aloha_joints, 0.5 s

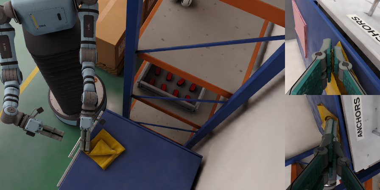R joints 49 8 65 62 -71 53, 635 -94 1174, 56 76 -34, -44 -8 -89, 0. L joints 57 -16 45 7 -42 -107, 711 0 1132, 81 -35 -48, -44 18 -88, 2. Torso joints 484. Camera 1025 68 2367, -36 21 -91, 33 94 8
[0.986, -0.277, 0.777, 0.118, -0.732, -1.870, 0.02, 0.853, 0.133, 1.131, 1.085, -1.236, 0.933, 0.00, 0.484]

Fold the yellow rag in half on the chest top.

[1.004, -0.272, 0.753, 0.139, -0.728, -1.884, 0.14, 0.855, 0.133, 1.125, 1.085, -1.235, 0.930, 0.00, 0.484]
